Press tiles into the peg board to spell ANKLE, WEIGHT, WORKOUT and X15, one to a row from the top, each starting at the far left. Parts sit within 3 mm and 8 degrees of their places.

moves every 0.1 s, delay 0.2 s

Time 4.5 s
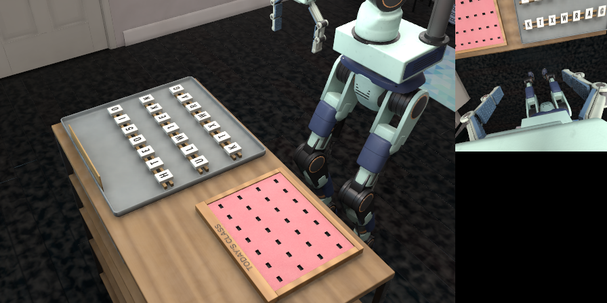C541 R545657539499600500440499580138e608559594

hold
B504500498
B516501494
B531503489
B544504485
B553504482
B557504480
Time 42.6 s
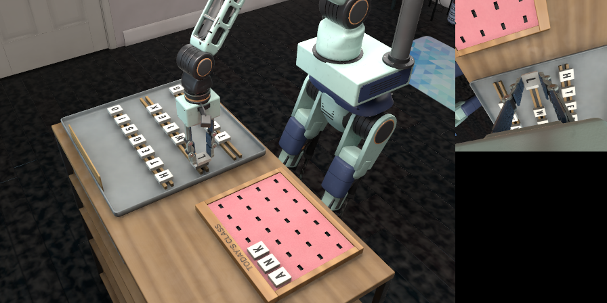C541 R482717495500600499414500449041e529585537

R526499450
R525500450
R525501450
R523502449
R524501450
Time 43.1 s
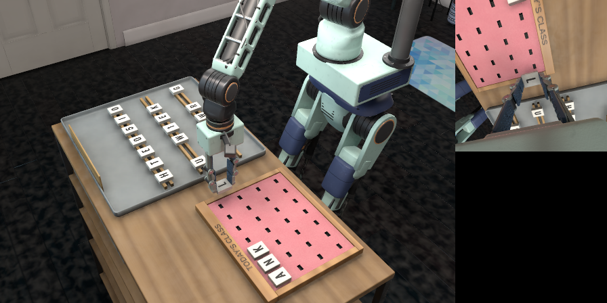C541 R496717468500600500414500449041e536589523

R524500453
R521503458
R517507465
R512510476
R507509486
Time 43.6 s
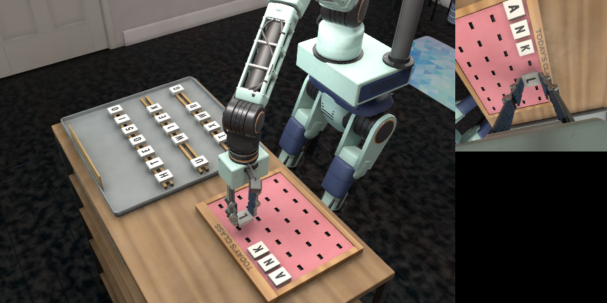C541 R508718442500600500414500449041e542599509

R502505494
R500502498499500500500
hold
R499500500
hold
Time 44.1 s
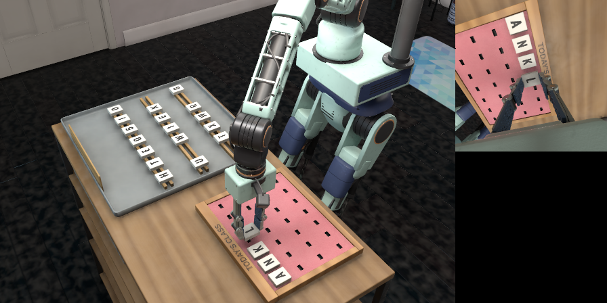C541 R510721437500600499414499449041e543605504

hold
hold
R500505500
R499509501
R499511501
R500510501
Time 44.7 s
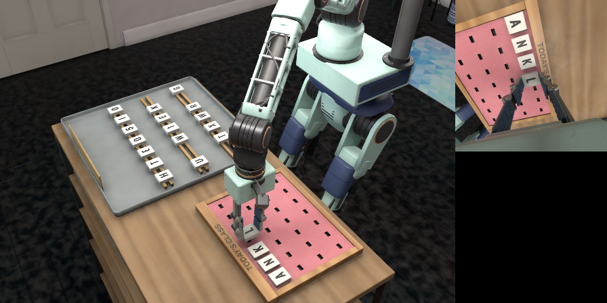C541 R510722437500600499414499449041e543605504

R501510501
R500508501
R500507501
hold
hold
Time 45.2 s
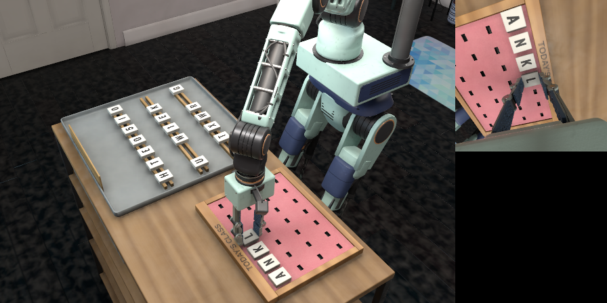C541 R510727437500600498414499449041e542607503

R500501502
hold
R500501501
R500501500500500500514
R500501500500500500506
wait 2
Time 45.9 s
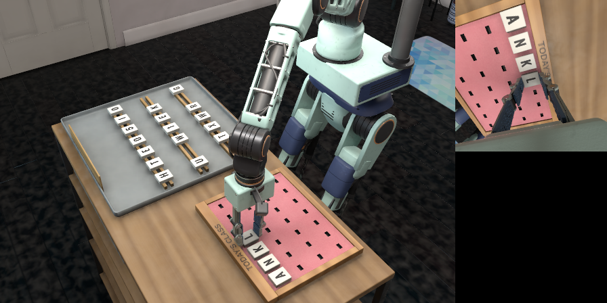C541 R510727437500600499414499449044e542608503

R500498500
R499493500
R497486501500500500511
R490482509
R482482519
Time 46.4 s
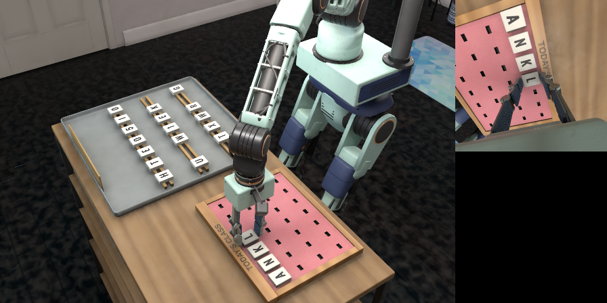C541 R510726437500600499414499449047e542608503

R473488529
R468495534e487488517
R465499537
R465499539
R464499541
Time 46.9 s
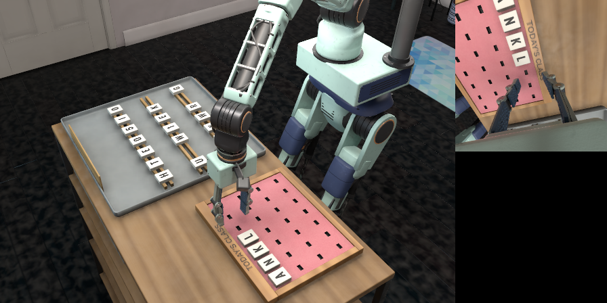C541 R499719449500600499414499449058e538600511

R466500539
R466500539
R467500539
R466500539
R466500539
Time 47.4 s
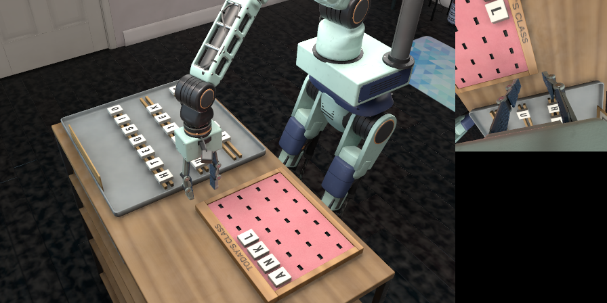C541 R480719470500600499414499449058e528596523

R466500539
R466500538
R465502538
R465503538
R466502537
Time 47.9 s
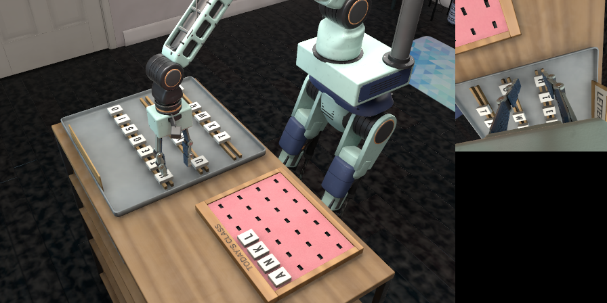C541 R462719492500600499414499449058e519597534

R467501536e486509515
R471503534
R477505527
R484507519
R491507510
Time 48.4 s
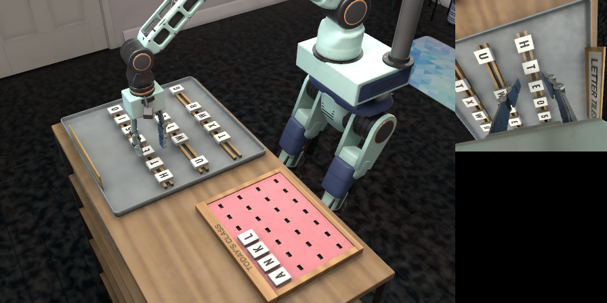C541 R444720512500600499414499449058e510602544

R497505503
R499502501
hold
hold
R500500500
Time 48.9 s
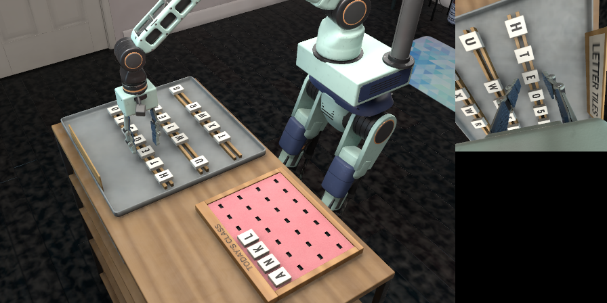C541 R440723517500600499414499449058e507605547

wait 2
R500507500
R500513499
R500512499
R500506500
hold
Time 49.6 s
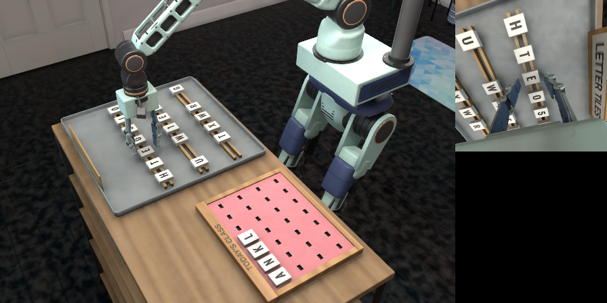C541 R440726518500600499414499449058e507606546

hold
R500500500500500500472
hold
hold
hold
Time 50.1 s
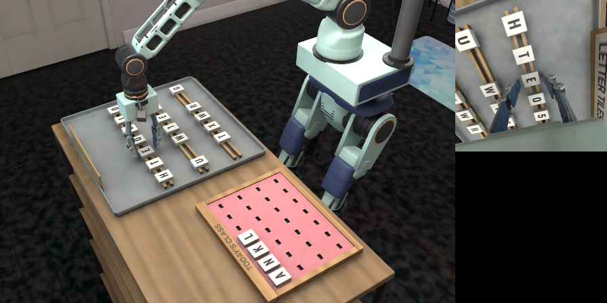C541 R440728518500600499414499449058e506607546

hold
hold
R500499500
R500492500
R502484498
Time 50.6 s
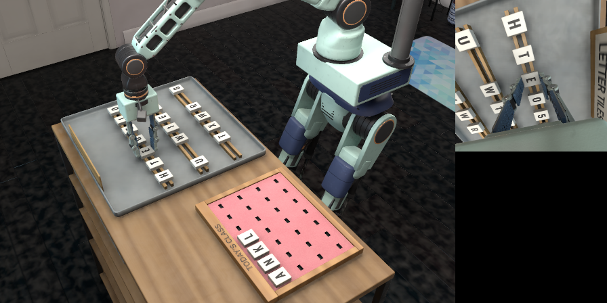C541 R440728518500600499414499449041e506607546

R509478491
R517477481
R526484471
R532493466
R535498463
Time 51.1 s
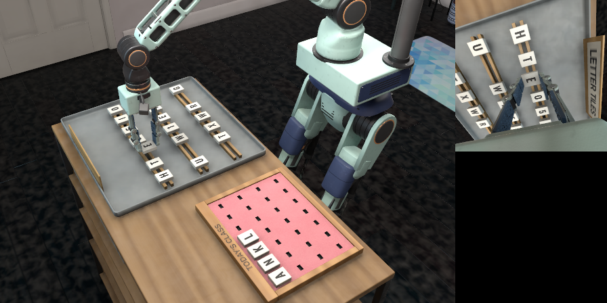C541 R443719513499600499414499449041e510601545

R536498462
R536499462
R536501463
R536501462500500499500
R536500461
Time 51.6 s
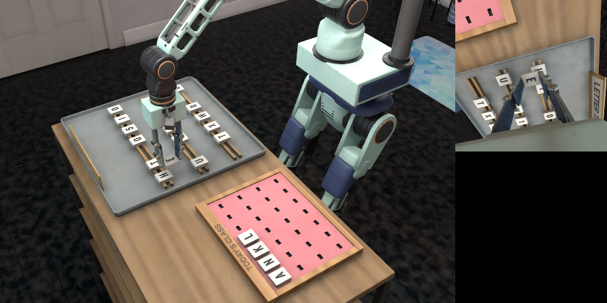C541 R462717493499600499414499449041e520595535

R535500461
R535501462e519501477
R535500462
R535500462
R535500462
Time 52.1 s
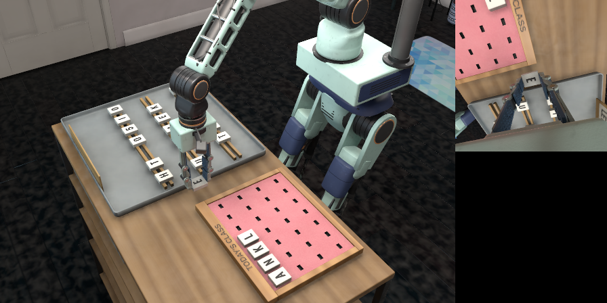C541 R481717472500600499414500449041e529594524

R535502462
R531504466
R525507473
R516508482499500500500
R510509489
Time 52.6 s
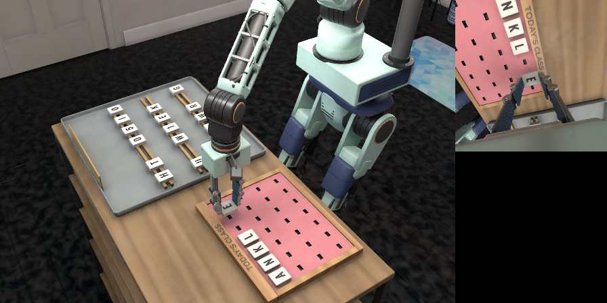C541 R499718452500600500414500449041e538598512

R505505495
hold
R500500500
hold
hold
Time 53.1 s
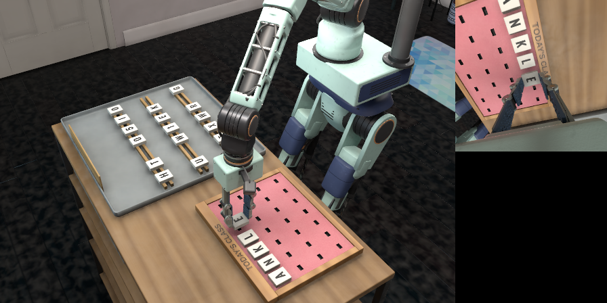C541 R504721446500600499414499449041e540600509

hold
R500504501
R501508501
R501510501
R500508501
R500508500
R500508500
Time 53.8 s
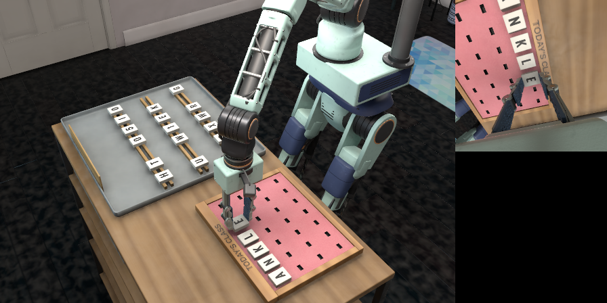C541 R505724446500600499414499449041e539602508

R500508500
hold
hold
R500500500
hold
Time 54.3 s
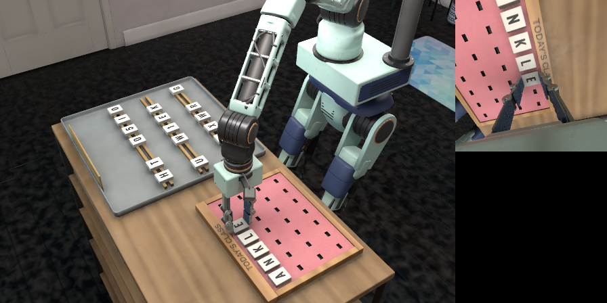C541 R504727446500600498414499449041e539603508

hold
hold
hold
hold
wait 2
R500500500500500500515
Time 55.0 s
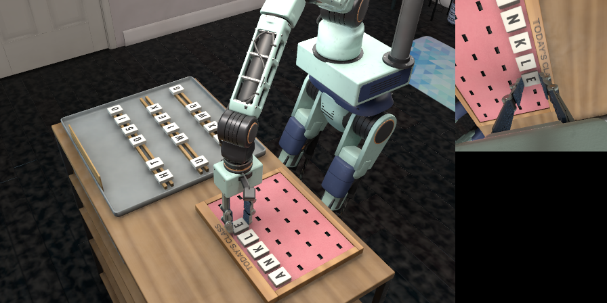C541 R504727446500600498414499449041e539603508

R500500500500500500506
hold
hold
R500499500
R500494501501500501500
R498488504501500501511
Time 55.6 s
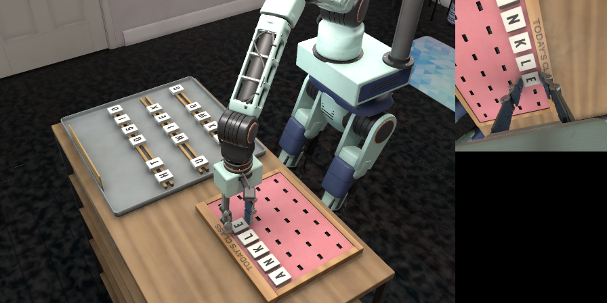C541 R504727446500600498414499449047e539603508

R493484515
R487484527
R483490537
R480497542
R478500546
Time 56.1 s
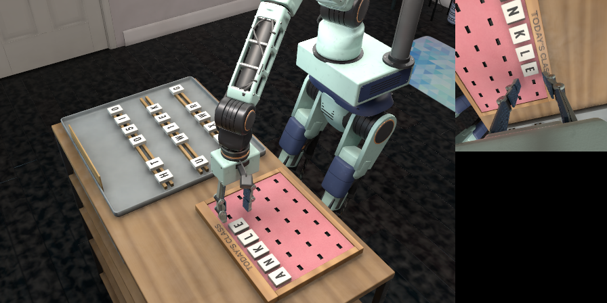C541 R502721453499600499414499449058e539597513

R478500546
R477499545
R476499544
R477500545
R478499544
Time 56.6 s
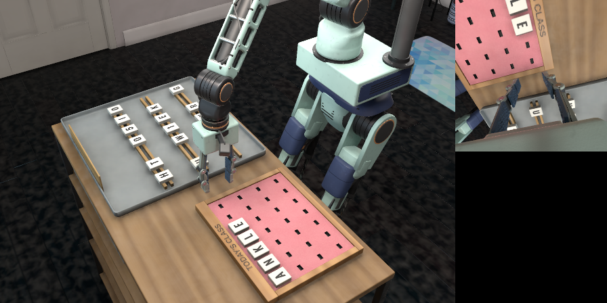C541 R490720477499600498414499449058e533589526

R478499545
R477499545
R477499544
R477500545e491498520
R478501545
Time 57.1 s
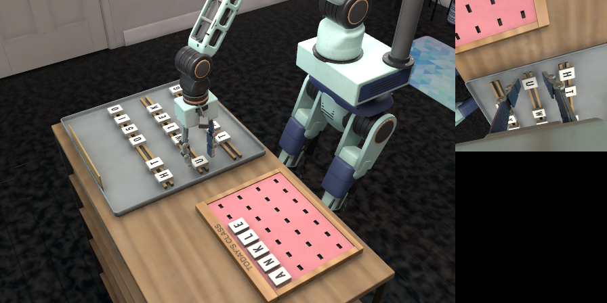C541 R478719501499600499414499449058e526585539

R479502543
R481504539
R484507532
R490508520
R494508511
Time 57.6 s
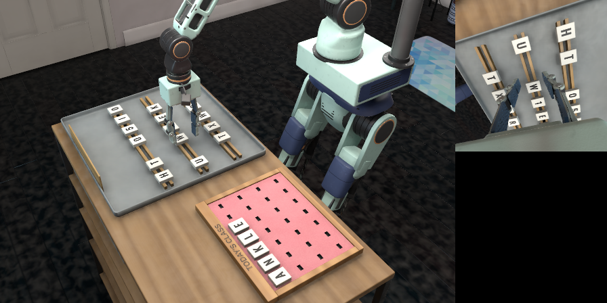C541 R467720525500600499414499449058e521585551

R497505505
hold
R500501500
hold
hold
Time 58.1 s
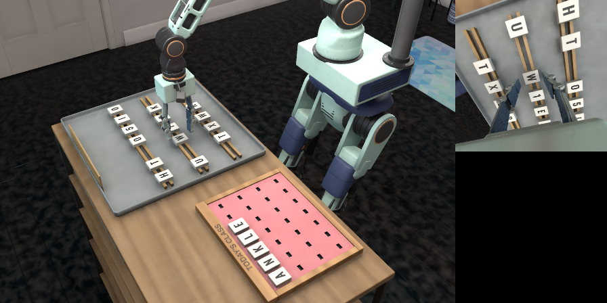C541 R464723531500600499414499449058e518587554

R500502500
R500508500
R500514500
R500512500
R500507500
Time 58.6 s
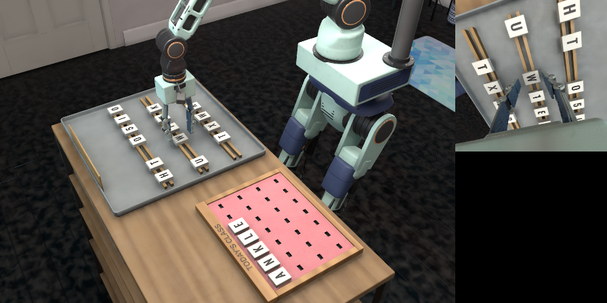C541 R464725531499600499414499449058e517588554

hold
hold
R500500500500500500472
hold
hold
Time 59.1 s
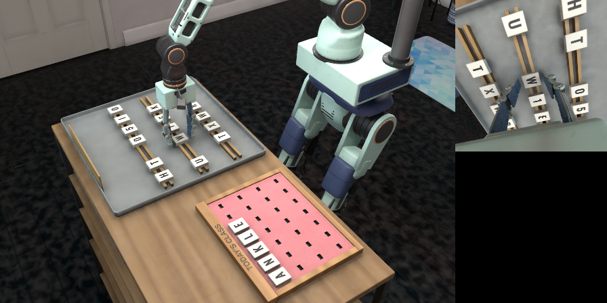C541 R464728531499600499414499449058e516590553

hold
hold
hold
R500498500
R500491500
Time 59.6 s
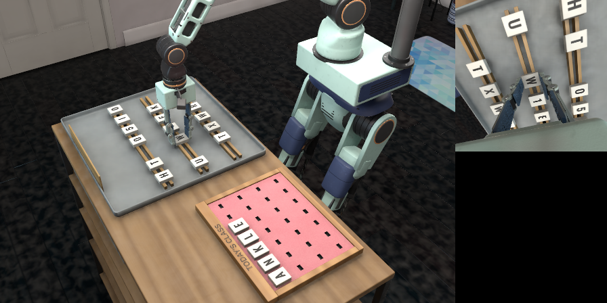C541 R464729531499600499414499449041e516590553

R501484498
R507478489
R514477478
R523484466
R529493459
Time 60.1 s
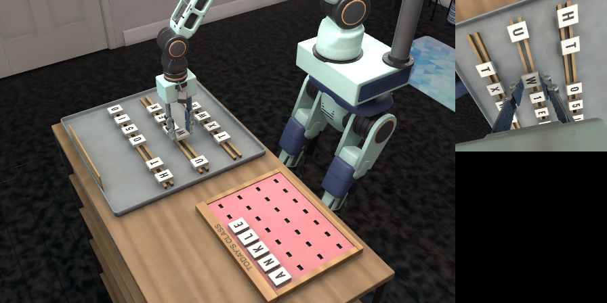C541 R466721528499600499414499449041e519586553

R531498455
R530499454
R531500454
R530500454e515502474
R531501454e515503473
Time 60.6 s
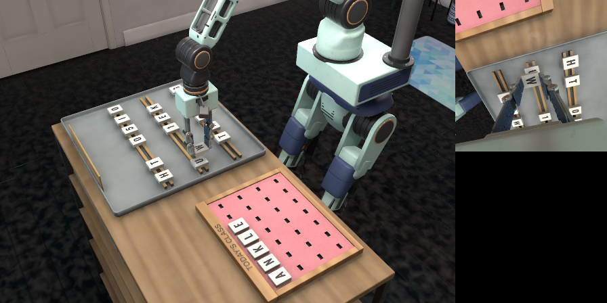C541 R481718505499600499414499449041e528583542

R532502453e515505474
R532501454
R530500457
R529498455
R530499454
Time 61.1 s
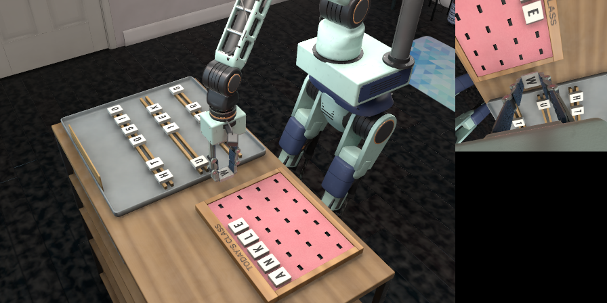C541 R498718480499600499414499449041e536585528

R531499453
R531499453
R531500454
R531501455
R531501455
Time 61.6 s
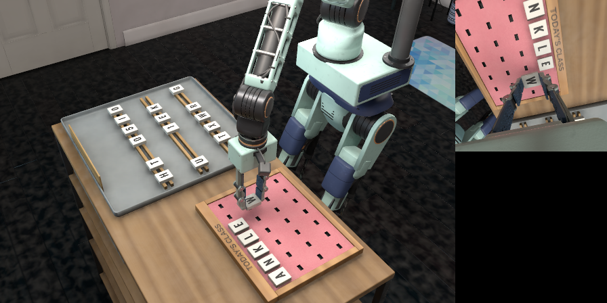C541 R514717454499600500414499449041e544590515

R530500453
R529501453
R530502454
R527504461
R522505469
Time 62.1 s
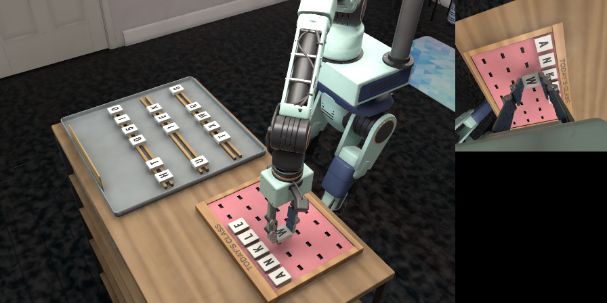C541 R530718429500600500414500449041e552601502

R514507480
R508508489
R503506495
hold
R500500500
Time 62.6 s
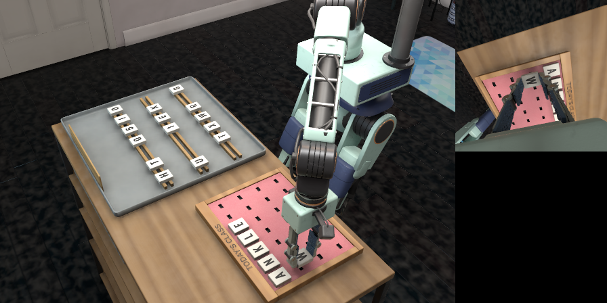C541 R539721416499600499414499449041e557613494

hold
hold
R500507501
R499512501
R499513501
R499510500
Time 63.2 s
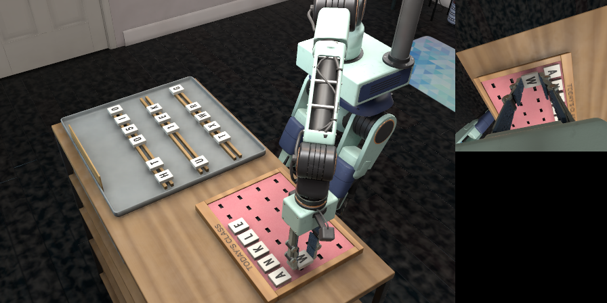C541 R539723416500600499414499449041e557614493

R500509500
R501508500
R501508501
hold
R500502501
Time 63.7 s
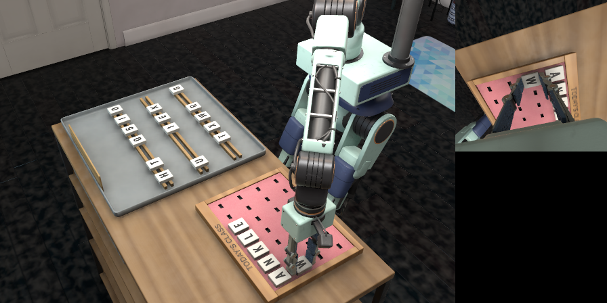C541 R539728416500600499414499449041e557617492

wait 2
R500502500
R500502500500500500514
R500502500500500500506
R500501499
R500499499
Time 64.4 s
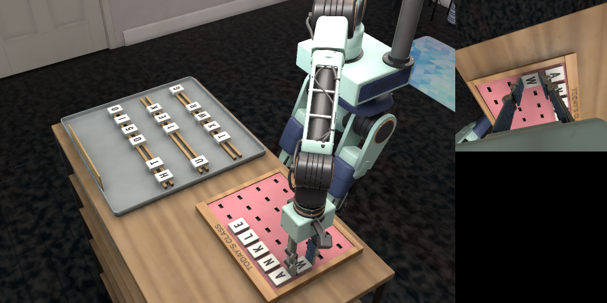C541 R539728416500600499414500449042e556618492

R500498500
R500492501
R498485503500500500511
R491480513e500478510
R483481525
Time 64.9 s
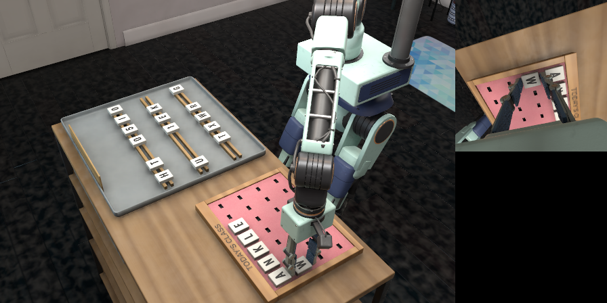C541 R539727416500600499414499449047e557617492

R475486536
R471493542
R469497545
R468499546
R468500547
